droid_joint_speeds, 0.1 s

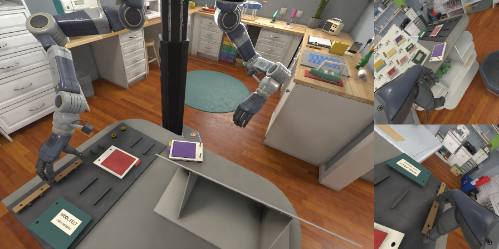R joints 75 78 -117 83 37 -49 82, 491 -480 43, 0 0 -100, 73 -68 0, 96, tips 15 -13 123, 21 106 124, 4 106 125, -13 107 121, -28 101 104. L joints 80 44 -82 102 76 -82 -54, 404 230 104, 0 0 -100, -37 93 0, 41, tips 15 -19 124, 21 -75 125, 4 -74 125, -12 -75 121, -28 -76 109. Torso joints 566. Base. Camera 901 -167 597, -70 20 -69, 21 97 7

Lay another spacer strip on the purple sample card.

[-0.02, -0.11, -0.02, -0.11, -0.10, 0.06, 0.01, 0.00, 0.000, 0.000, 0.000, 0.000, 0.000, 0.000, 0.000, 0.000, 0.000, 0.000, 0.000, 0.000, 0.000, 0.000, 0.000, 0.01, 0.00, 0.00, 0.00, 0.00, 0.00, 0.00, 0.58, 0.000, 0.000, 0.000, 0.000, 0.000, 0.000, 0.000, 0.000, 0.000, 0.000, 0.000, 0.000, 0.000, 0.000, 0.000, 0.000, 0.000, 0.000, 0.00]
